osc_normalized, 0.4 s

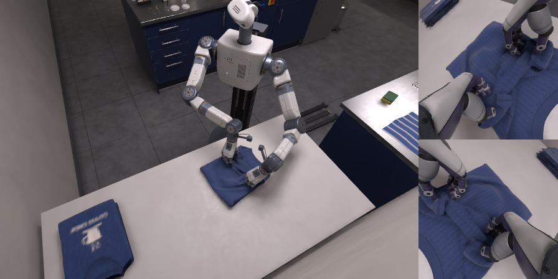R 505 188 38, -28 21 -94, 95 -9 -30, 30, tips 15 25 124, 21 70 125, 4 71 125, -13 67 121, -28 69 109. L 568 339 36, -31 11 -94, -67 68 30, 30, tips 15 -25 124, 21 -68 125, 4 -71 125, -12 -68 122, -28 -69 110. Base. Camera 1190 385 1183, -52 -28 -81, -47 88 0

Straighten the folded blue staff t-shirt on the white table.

[-0.022, 0.002, -0.011, 0.000, 0.000, 0.000, 0.82, 0.003, 0.050, -0.014, 0.000, -0.032, -0.009, 0.000, -0.025, -0.003, 0.000, -0.012, 0.000, -0.001, -0.018, 0.000, -0.017, 0.013, -0.010, 0.000, 0.000, 0.000, 0.79, 0.000, -0.052, -0.010, 0.000, 0.026, -0.003, 0.000, 0.026, 0.000, 0.000, 0.011, 0.000, -0.001, 0.015, 0.000, 0.000, 0.000, 0.000]
